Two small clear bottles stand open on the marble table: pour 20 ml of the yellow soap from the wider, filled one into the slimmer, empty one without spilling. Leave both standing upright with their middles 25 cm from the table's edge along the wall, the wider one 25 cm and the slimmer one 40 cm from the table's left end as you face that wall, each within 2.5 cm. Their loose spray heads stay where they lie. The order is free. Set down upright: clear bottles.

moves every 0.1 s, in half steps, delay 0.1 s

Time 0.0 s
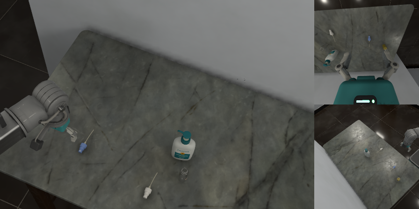C558 R447766386500600500408500538070e430717368

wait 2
R502500500
R504500500500498498500
R506500500500496498500
R508500500502494498500
R512500501502492496500
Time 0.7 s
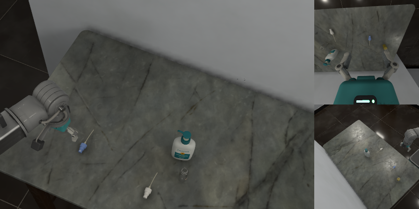C558 R448766386501600500407501537070e431717368

R514500501500492494500
R516500501500490494500
R518500501502488494500
R520498501502488492500
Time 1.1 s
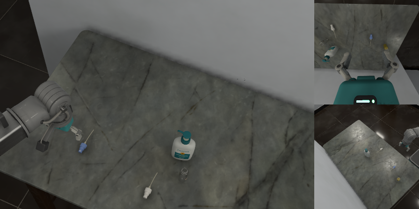C558 R451766386505600501405504531070e432717368

R522498501500486492500
R524498501500486492500
R528498501500484490500
R528498501500482490500
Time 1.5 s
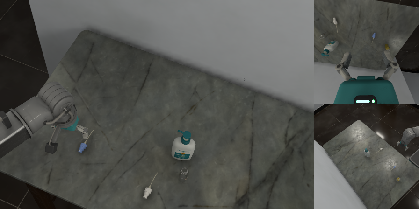C558 R456766386510599503403509521070e434717367

R528498501500482490500
R530496499501482488500
R532496499501480488500
R532496499499480488500
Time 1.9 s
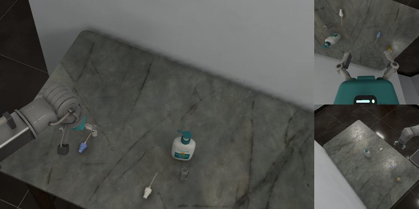C558 R463765386517598505402517507070e436717367

R534494500499478486500
R534494500499478486500
R536494498497478486500
R536492500497478484500
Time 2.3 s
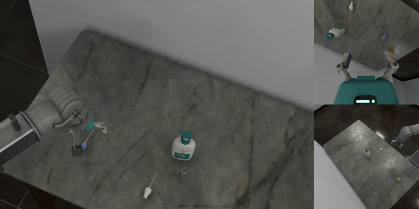C558 R470764386526596508404526491070e439717366

R536492500495476484500
R538492498495476484500
R540490500495476484500
R538490500493476484500
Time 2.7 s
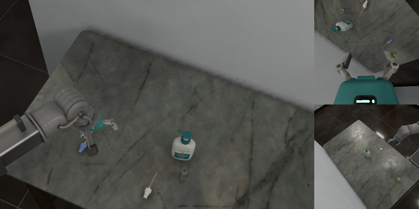C558 R478762386535593510411537473070e443717365

R536490498493476484500
R538488498491474482500
R538488498491474482500
R538488498491476482500
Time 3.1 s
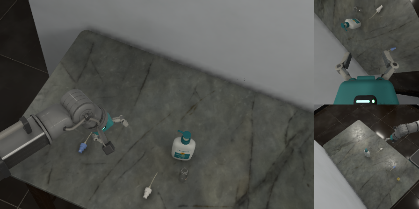C558 R487760386545589512423545454070e446717364

R538486496489476481500
R538486496487476481500
R536486496487478481500
R536486496487478481500
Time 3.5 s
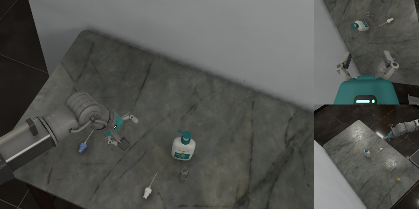C558 R495758385554583514440550437070e450717363

R536486496487476481500
R536484496487478481500
R534484494485478483500
R532484495485478483500
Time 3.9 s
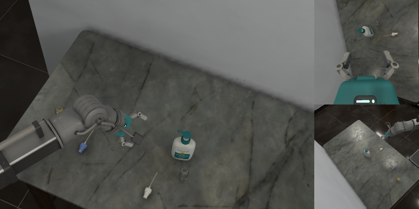C558 R504754384562576516459550423070e453717362

R532482495485480481500
R530484495485480481500
R530484495485480483500
R530484493485482483500
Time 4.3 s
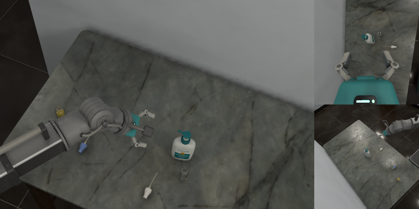C558 R511751383569570518479544413070e457717360

R528484495485484483500
R524484495485484483500
R524486495485484483500
R524486495485484485500
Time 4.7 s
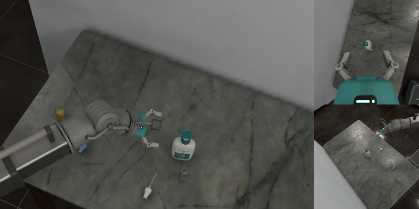C558 R517748382575563520496535406070e460717359

R524486497485486485500
R522484497485488485500
R520486497487488485500
R518488497487488487500
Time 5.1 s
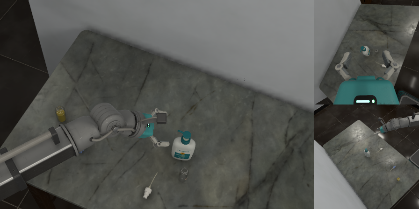C558 R522745382579557521510523403070e463717358

R516490497486490489500
R514490497488490489500
R512490497490492490500
R512490497490492492500
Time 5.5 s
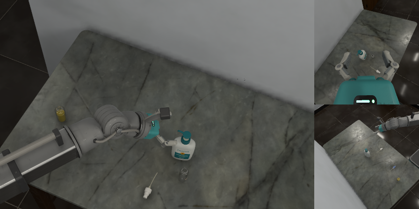C558 R526742381582552523519512403070e465717356

R510492498490494492500
R510492498492494492500
R508494498494494494500
R506496498496496496500
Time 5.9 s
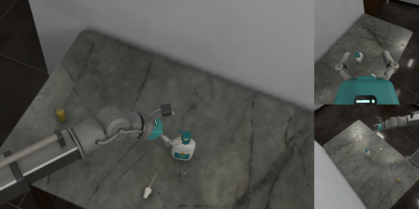C558 R528740380584549524525504403070e466717356

R504496500496498496500
R504498500
hold
hold
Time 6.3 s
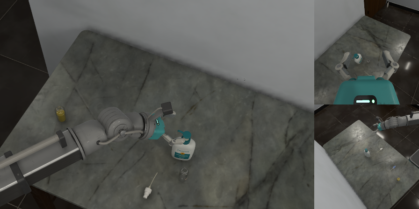C558 R530740380585547524527500404070e467717356

hold
hold
R500504500e500506498
R500514500e500516498
R500524500e500526500
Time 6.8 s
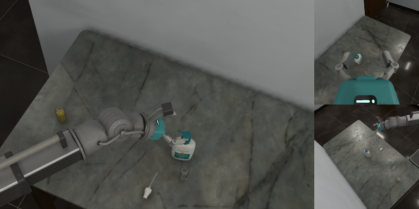C558 R530740380585547524527500404070e467717355

R500534500e500534500
R500542500e500540500
R500550500e502544500
R500556500e504544500
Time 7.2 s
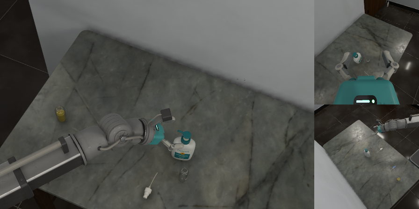C558 R530748380585547524527500404070e467724356

R500554498e502544500
R500552498e502544500
R500552500e500544500
R500550500e500544500
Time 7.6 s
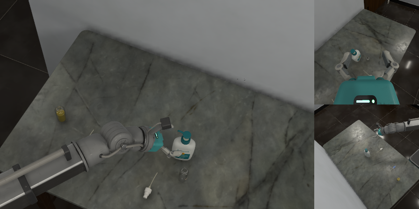C558 R530759380584549524527500404070e467734355

R500550500e500542500
R498550500e500544500
R500550500e500544500
R500550500e500544500
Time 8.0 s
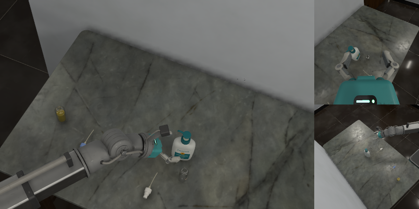C558 R530769380584549524527500404070e467744356

R500550500e500544500
R500552500e500544500
R500550500e500544500
R500548500e500544500
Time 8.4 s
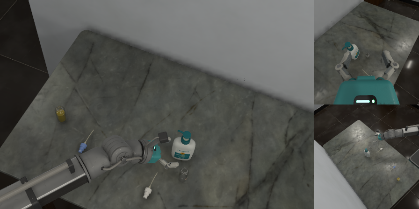C558 R530779380584549524527500404070e467754356

R500548500e500544500
R500550500e500544500
R500550500e500544500
R500550500e500544500
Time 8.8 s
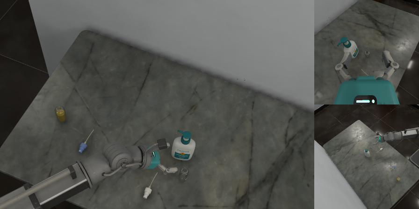C558 R530789380584549524527500404070e467764356

R500548500e500544500
R500546500e498544500
R498540500e496544498
R500530500e498534498
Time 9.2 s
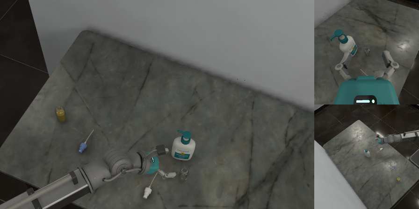C558 R530799380585548524527501404070e467774356

R500516500e500520498
R500506498
hold
R500500500
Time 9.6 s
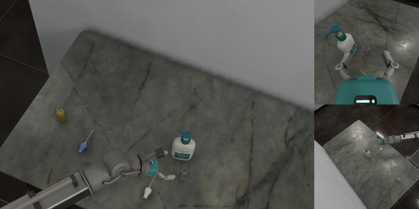C558 R530802380585547524527501404070e467779355

hold
hold
R504500502500500500480
R510500504
R520500505
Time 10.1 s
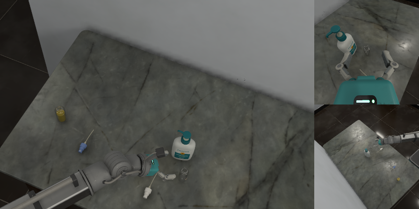C558 R530802381585547524527500404067e467779356

R526500507
R532500509
R535500512
R537500512
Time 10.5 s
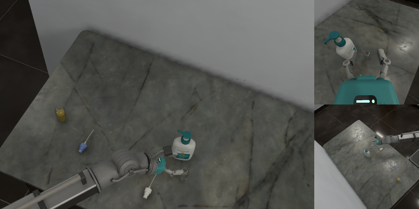C558 R536802382585547524527500404050e472779357

R535500512
R531500511
R528500511
R520498507
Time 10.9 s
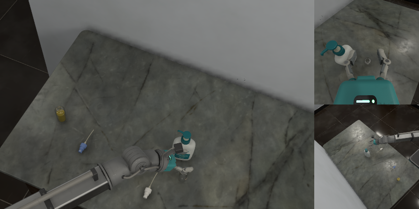C558 R544802385585547524527501404050e480779360

R512500505
R506500502
R502500500
hold
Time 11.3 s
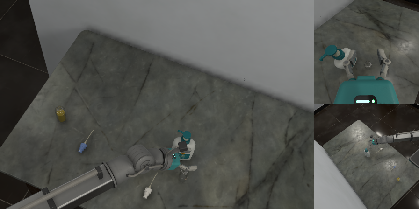C558 R546802386585547524527500404050e483779362

hold
hold
R500506500e500508500
R500520500e500522500
R500536500e500536500
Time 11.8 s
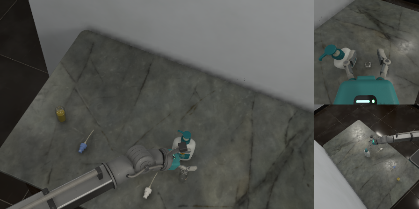C558 R546803386585547524527500404050e483780361

R500546500e502542500
R500556500e504544500
R500554500e502544500
R500550500500500496500e502544500
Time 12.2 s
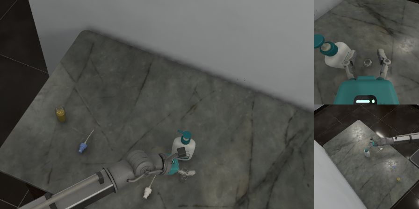C558 R546813386584549524527500404050e484788362

R500550500e500544500
R500550500e500544500
R500550500e500542500
R500550500e500544500
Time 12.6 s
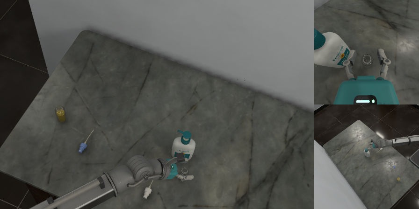C558 R546823386584549524527500404050e484798362

R500550500e500544500
R500544500e498544498
R500532500e496538498
R498516500
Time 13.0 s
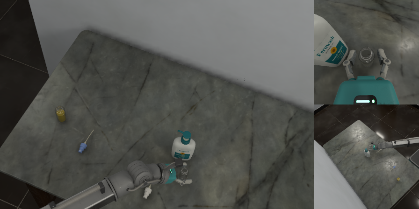C558 R547833386585548524527500404050e484808362

hold
R500498500
hold
hold
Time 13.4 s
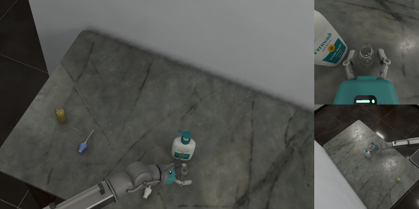C558 R546834386585547524527500404050e483811362

R500500500500500500476
hold
hold
hold
hold
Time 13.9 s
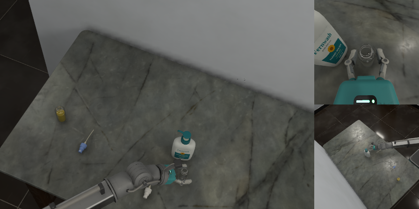C558 R546834386585547524527500404041e483811362

hold
R500500500500500500495
hold
hold
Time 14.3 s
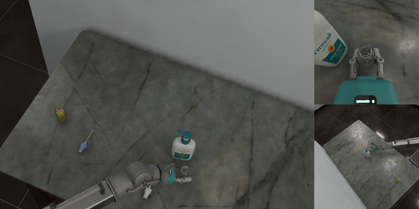C558 R546834386585547524527500404029e483811362

R500498500
R500486500e500486498
R500466500e500468498
R500454498e500456498
R500454498e500456498
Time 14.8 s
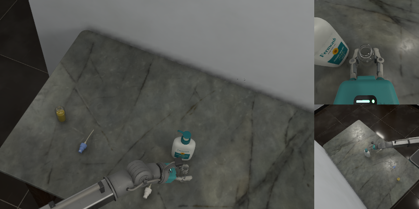C558 R546829386585547524527500404028e483808362

R500462500e500462500
R500476500e500478500
hold
R500500500
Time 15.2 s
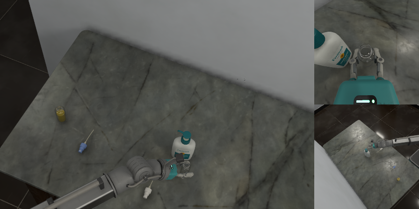C558 R546822386585547524527500404028e483800361

hold
hold
R496500502
R490500502500498500500
R484500503
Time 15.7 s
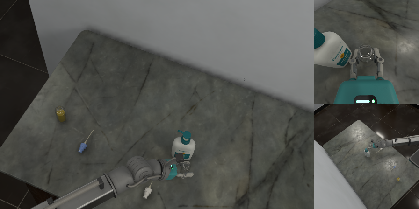C558 R546823386585547524527500404028e483800362

R478500503
R470500507500498500500
R465500510500496500500
R461500514500496500500
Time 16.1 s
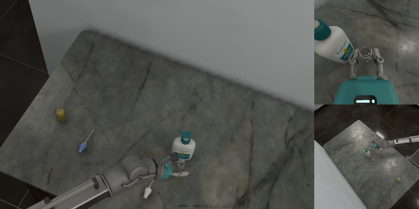C558 R541823387585547525528500404028e479800362

R457500514500496500500
R453500518500496500500
R451500524500496500500
R453500528500494500500
